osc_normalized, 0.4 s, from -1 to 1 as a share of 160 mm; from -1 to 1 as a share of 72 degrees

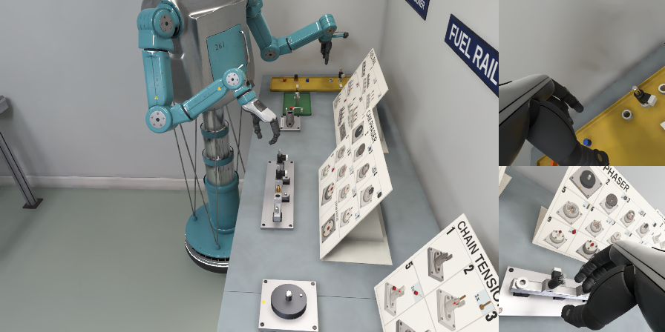R 399 -170 1024, 0 0 -100, 100 0 0, 37, tips 15 21 124, 21 73 125, 4 73 125. L 215 618 1006, 0 -1 -100, 57 -82 0, 45, tips 15 -5 124, 15 -87 126, 6 -43 74. Base. Camera 1037 -1072 1704, -51 63 -58, 80 59 -6

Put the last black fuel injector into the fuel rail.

[0.000, 0.000, 0.000, 0.000, 0.000, 0.000, 0.23, 0.000, 0.000, 0.000, 0.000, 0.000, 0.000, 0.000, 0.000, 0.000, 0.256, 0.386, -0.139, -0.001, -0.003, 0.213, 0.06, 0.000, 0.000, 0.000, 0.000, 0.000, 0.000, 0.000, 0.000, 0.000, 0.000, 0.000, 0.000]
